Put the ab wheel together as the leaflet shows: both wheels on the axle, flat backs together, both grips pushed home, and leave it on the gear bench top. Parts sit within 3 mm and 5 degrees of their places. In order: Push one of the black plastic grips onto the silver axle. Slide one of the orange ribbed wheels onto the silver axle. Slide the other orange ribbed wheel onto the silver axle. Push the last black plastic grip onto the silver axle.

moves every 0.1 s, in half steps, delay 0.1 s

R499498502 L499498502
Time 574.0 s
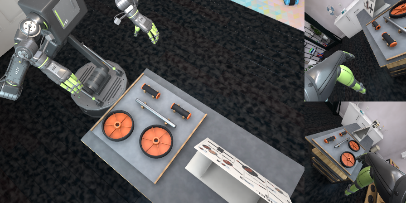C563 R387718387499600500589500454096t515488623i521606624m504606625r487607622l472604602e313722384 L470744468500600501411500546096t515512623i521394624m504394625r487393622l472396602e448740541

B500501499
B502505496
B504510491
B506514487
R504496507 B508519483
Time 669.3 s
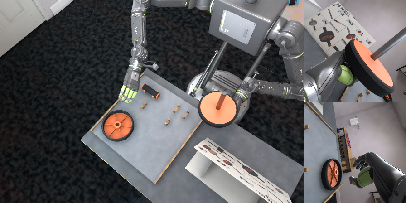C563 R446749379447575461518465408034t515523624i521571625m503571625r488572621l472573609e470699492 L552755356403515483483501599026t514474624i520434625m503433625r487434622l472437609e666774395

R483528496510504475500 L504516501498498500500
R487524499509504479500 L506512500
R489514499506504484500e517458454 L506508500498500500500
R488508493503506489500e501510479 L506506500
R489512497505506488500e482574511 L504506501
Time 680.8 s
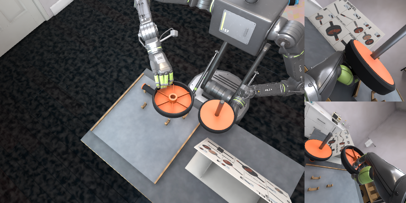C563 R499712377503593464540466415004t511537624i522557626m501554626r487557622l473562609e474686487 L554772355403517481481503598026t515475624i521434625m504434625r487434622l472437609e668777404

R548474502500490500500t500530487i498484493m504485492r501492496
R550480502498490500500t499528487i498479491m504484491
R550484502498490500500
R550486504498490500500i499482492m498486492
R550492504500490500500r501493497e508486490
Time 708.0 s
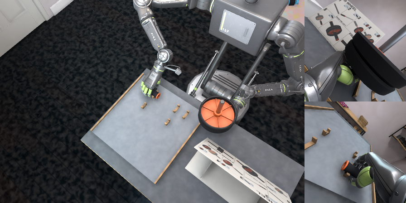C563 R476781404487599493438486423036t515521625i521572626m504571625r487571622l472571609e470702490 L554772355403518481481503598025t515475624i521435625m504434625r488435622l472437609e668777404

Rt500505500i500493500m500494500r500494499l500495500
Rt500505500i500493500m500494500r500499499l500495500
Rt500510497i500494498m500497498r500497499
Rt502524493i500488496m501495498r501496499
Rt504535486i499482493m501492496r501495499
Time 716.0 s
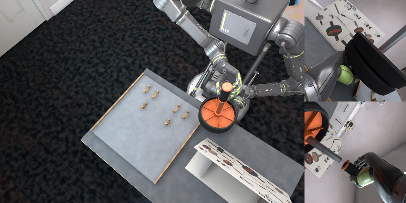C563 R552705356459494409591500459024t515527624i521566626m504567625r488568622l473563609e500668452 L554772355403518481481503598025t515475624i521435625m504434625r488435622l472437609e668777404

R505512503497500505500e495520489
R505512503497500505500e491524490
R500508502497500505500e492522492
R500502502e495512495
R500500502e498504499
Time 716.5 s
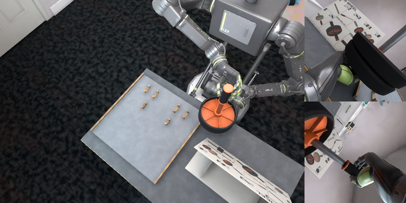C563 R553708356460490409591504459024t515527624i521566626m504567625r488568622l473563609e498673450 L554772355403518481481503598025t515475625i521435625m504434625r488435622l472437609e668777404

R501498504500500502500
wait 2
Lt502466486m501510496
R499498502
hold
R496498501
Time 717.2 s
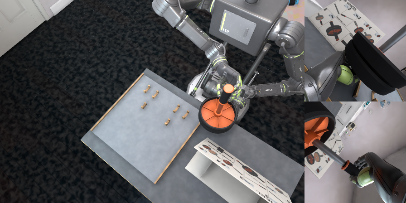C563 R553708356460489409591505459024t515527624i521566626m504567625r488568622l473563609e498672450 L554772355403518481481503598025t516475624i521435625m505434625r488435622l472437609e668777404

R497500503
R499502504
R501504504
R500504502
R500506502
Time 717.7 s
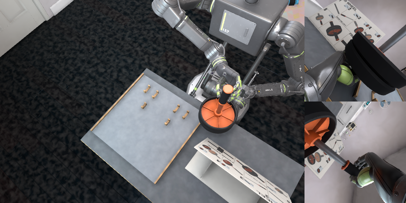C563 R553709356460490409591505459024t515527624i521566626m504567625r488568622l473563609e498674450 L554772355403518481481503598025t516475624i521435625m505434625r488435622l472437609e668777404

R500508502
R500508502
R499508502e489522497
R499510504e484530496
R499510504e486528495
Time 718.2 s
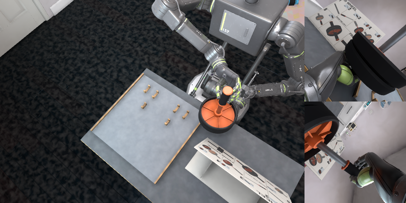C563 R553712355460490409591505459024t515527624i521566626m504567625r488567622l473563609e496678448 L554772355403518481481503598025t516475624i521435625m505434625r488435622l472437609e668777404

R499510502e493518496
R499508502e497512497
R501510504e499510496
R501510504e501508496
R500510502e501508496
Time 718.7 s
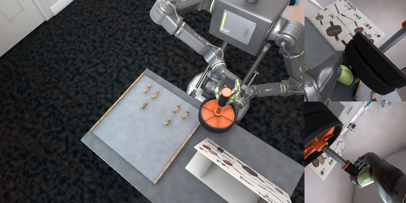C563 R553715356460490409591505459024t515527624i521566626m504567625r488567622l473563609e495682447 L554772355403518481481503598025t516475624i521435625m505434625r488435622l472437609e668777404

R499508502e499510496
R499510504e499510496
R499510504e499508496
R501510504e501508496
R500508502
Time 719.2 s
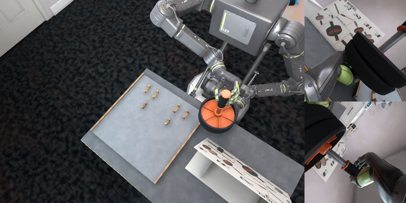C563 R553719356460490409591505459024t515527624i521566626m504567625r488567622l473563609e495684446 L554772355403518481481503598025t516475624i521435625m505434625r488435622l472437609e668777404

R501508504
R499506504e493522498
R499508504t502533487i499479492m501489496r499495499e487530499
R499508502e491528498
R500510502
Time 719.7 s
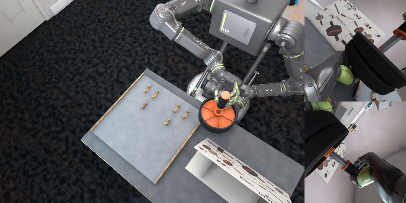C563 R553721356460490409591505459024t516527624i520566625m504567625r487567622l473563609e493689446 L554772355403518481481503598025t516475624i521435625m505434625r488435622l472437609e668777404

R501508504
R501508504
R499508504
R499508502
R499510502
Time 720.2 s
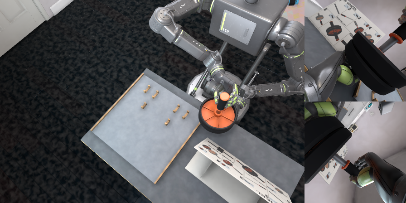C563 R553724356460489409591505459024t516527624i520566625m504566625r486567622l473563609e493692445 L554772355403518481481503598025t516475624i521435625m505434625r488435622l472437609e668777404

R499510502
R499510502
R499508504t500533487r501495499
R501510504
R501510504
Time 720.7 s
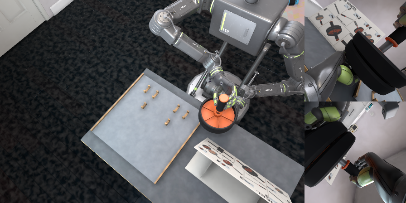C563 R553727356460489409591505459024t516527624i520566625m504566625r487567622l473563609e493695444 L554772355403518481481503598025t516475624i521435625m505434625r488435622l472437609e668777404

R499510502e498522499
R499508502e492528502
R499510502e494528501
R499510502
R501510504
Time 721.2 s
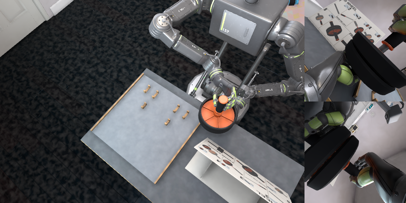C563 R553731355460490409591505459024t516527624i520566625m504566625r487567622l473563609e491701445 L554772355403518481481503598025t516474624i521434625m505434625r488435622l472437609e668777404

R501508504
R501508504
hold
hold
hold
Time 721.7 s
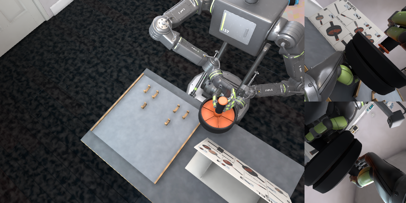C563 R553733356460489409591505459024t516527624i520566625m504566625r487567622l473563609e491703444 L554772355403518481481503598025t516475624i521434625m505434625r488435622l472437609e668777404

R499498502
R499502502
R499504502
R499506504
R499504504
R499504504
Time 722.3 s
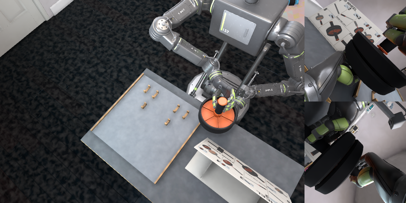C563 R553735356460489409591505459024t515527624i520566625m504566625r487567622l473563609e491704444 L554772355403518481481503598025t516475624i521434625m505434625r488435622l472437609e668777404

R499506502
R499506502
R499506502
R499508502
R499510502
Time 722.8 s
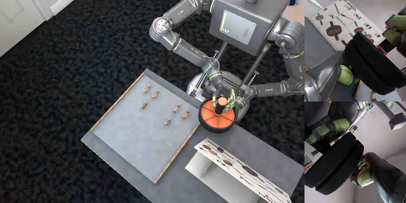C563 R553735356460489409591504459024t515527624i520566625m504566625r487567622l473563609e491705444 L554772355403518481481503598025t516474624i521434625m505434625r488435622l472437609e668777404

hold
R499510502502500500500
hold
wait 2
R499506504 Lt503466487
R499504504
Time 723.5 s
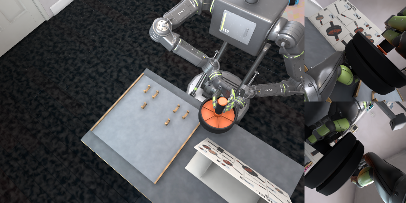C563 R553735356460488409591504459024t514527624i519566625m504566625r486567622l473563609e491705444 L554772355403518481481503598025t516474624i521434625m505434625r488434622l472437609e668777404

R499502502
R500498502
R500496502
R500494502
R499492502
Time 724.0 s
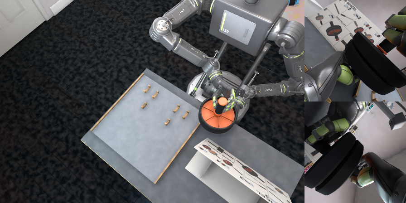C563 R553735355460489409591504459024t515527624i520566625m504566625r487567622l473563609e491704444 L554772355403518481481503598025t516474624i521434625m505434625r488435622l472437609e668777404

hold
R499492504
hold
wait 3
R499492502 L499496504
L499494504
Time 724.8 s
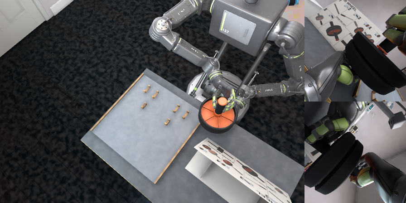C563 R553734355460490409591505459024t516527624i520566625m504566625r487566622l473563609e491704444 L554772355403518481481503598025t516474624i521434625m505434625r488435622l472437609e668777404

R499488502 L499490504
R501484504t499533487i501480493m500490496r501494498e502486500 L500486502
R499480504499502496500e502488500 L504482501499502496500
R497480505498504492500e502494500 L506478500498504492500
R493480504497506488500i498481494 L508476500498506490500
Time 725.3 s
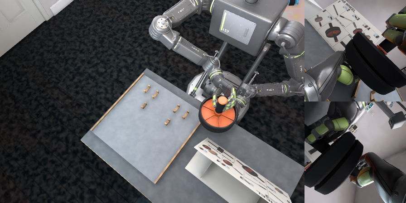C563 R552731356458490410590501457024t516527624i523565625m504566625r487566622l473563609e491702444 L555769355404521483483504599025t516475624i521434625m505434625r488435622l472437609e670775401

R493480506497506486500 L510474499497506486500
R491484506496508484500 L512478499496508483500
R492490508496508483500 L514484499496510483500
R491496506497510480500 L516488498497510480500
R493498506495510479500 L518488498497510480500
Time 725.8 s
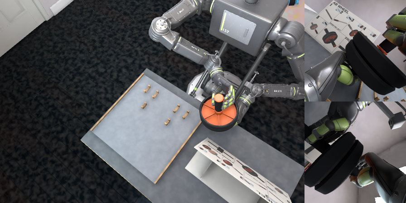C563 R550729357450495413586487451024t516527624i521566626m504566625r487566622l473563609e490706445 L558766354407535489491509599025t516475624i521434625m505434625r488435622l472437609e675765390

R493500506494510477500 L518488498495510479500
R493500506494510477500 L516486496494510477500
R493500506494512477500e508526492 L517484494494512477500
R495502505496512476500 L519482493496512476500
R496504507496512474500 L519482493496512474500
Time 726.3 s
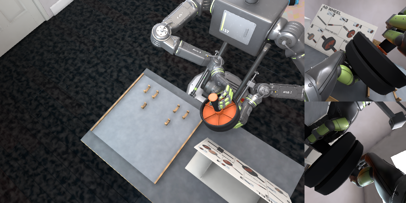C563 R548730357441504420574464443024t516527624i521565626m504566625r487566622l473563609e492715443 L564764352417556496505514599025t516475624i521434625m505434625r488434622l472437609e681750379

R496506507493512473500 L517484494494514475500
R494506508493512473500 L515482492493514473500
R493506506495512472500 L514482490495514472500
R495508505495514472500 L514482490495514472500
R497510505493514473500e520530489 L514482488493514473500
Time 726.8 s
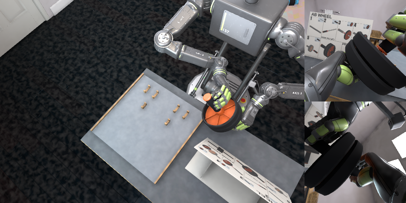C563 R546733358434516427555444438024t515526624i521565626m504566625r487566622l473563609e495725442 L569761349434575503522516596026t516475624i521434625m505434625r488434622l472437609e683736372

R497510505493514473500 L512480489493514473500
R497512505495512472500 L512482489495514470500
R497516505495512472500 L509482487495514470500
R497518503493514473500 L507482488493514473500
R499518502493514473500 L505484486493514473500
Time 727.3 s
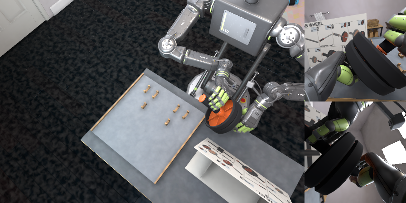C563 R544738359431529434533431436024t515527624i521565626m504566625r487566622l473563609e500735441 L572759345454589505536513592026t516475624i521434625m505434625r488435622l472437609e680730368

R499518502495512472500 L503486487495512472500
R499520502495512472500 L501486487495512472500
R499520502493512473500e526528496 L499488490496514474500
R500522502494512475500e526526496 L498490490494514475500
R502522501496512476500e526526496 L497492488494512475500
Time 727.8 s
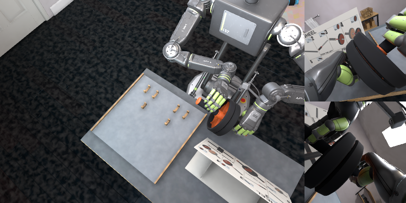C563 R544744359433543440506422437024t515526624i521565626m504566625r487566622l473563609e507743440 L574757341479598504550507586026t516475624i521434625m505434625r488435622l472437609e672731363

R502522501496510476500e524526498 L495494489496512474500
R502522501494510477500e525526500 L495496489496512476500
R502524501494510477500e525524500 L494496491495510479500
R504524501495510479500 L492498494495510479500
R504524501495508481500 L492500494495510479500m500509497r500505498
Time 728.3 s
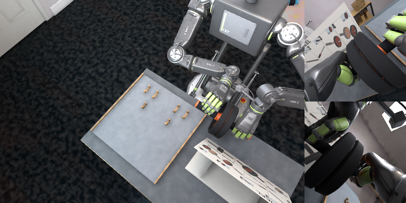C563 R544752359437555445482421442024t515526624i521565626m504566625r487566622l473563609e513750441 L574757337501600501559499580026t516475624i521434625m505434625r488435622l472437609e662731358

R504524501496508483500 L492504494495508481500
R504522501496506483500 L493506496496508483500
R504522501498506484500 L491508498498508484500
R505522503499506486500 L491508498497506486500
R505522503498504490500 L492512500498504490500
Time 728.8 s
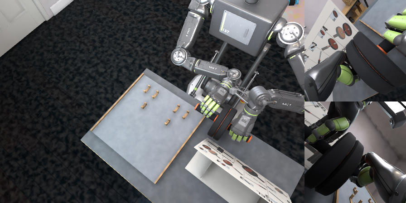C563 R544760359443563448465424446024t515526624i521565626m504566625r487566622l473563609e517756442 L573760335516599497565491576026t516475624i521434625m504434625r487435621l472437609e655732356

R504518501 L494514501499502494500
R504514499 L495516503
R504512501500498500500 L497514503
R504508501 L497510503
R504504501i500480493r501495499 L497506505
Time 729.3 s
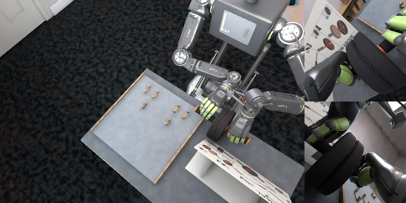C563 R544765359444565448462424447024t515526624i521565626m504566625r487566622l473563609e519759444 L573764334519598497565490575026t516475624i521434625m504434625r487435621l472437609e654733356

R504502501 L495504505
hold
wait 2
R504496501 L497498505
R504500501e499494496 L497502505
R505504503e499496496 L497504505
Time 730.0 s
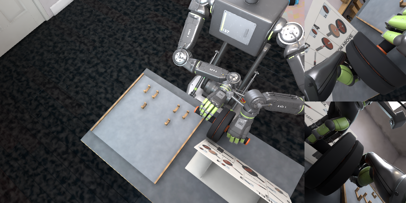C563 R544766359444565448462424447024t515526624i523565626m504566625r487566622l473563609e519759444 L573765334519598497565490575026t516475624i521434625m504434625r487435621l472437609e654733356

R503504503t501534487i498481493 L497506505e502498500
R502502501 L497506505
R504500501 L497504503
R504500501 L497504503
R505502503 L497504503
